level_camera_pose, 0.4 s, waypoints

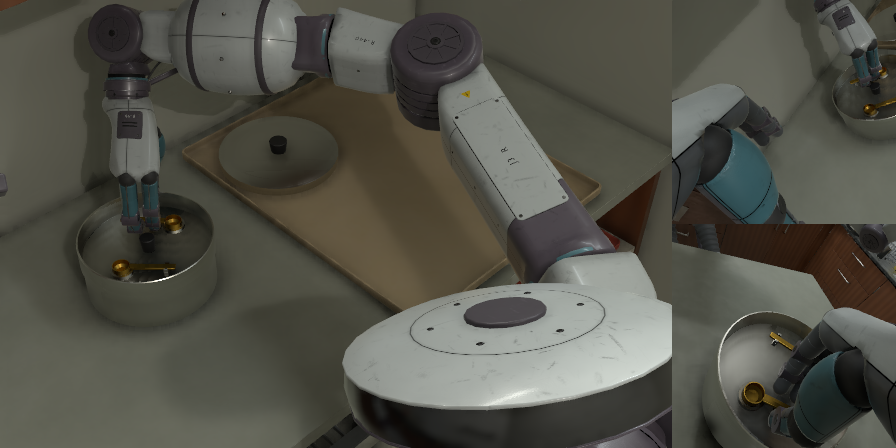R -269 953 1105, 0 100 0, 1 0 -100, 16, tips 21 40 153, 29 76 154, 6 77 154. L -421 783 823, 0 100 0, 25 0 -97, 119, tips 21 14 152, 30 -130 154, 6 -130 154. Base. Camera 1047, 0 66 75, 100 0 0
R433738526500600500501500400016t500500500i500500500m500500500 L395696456500600500525500403119t500500500i500500500m500500500 B500500500

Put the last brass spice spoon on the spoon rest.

R433729526500600500501500400019t500498500i500501500m500501500
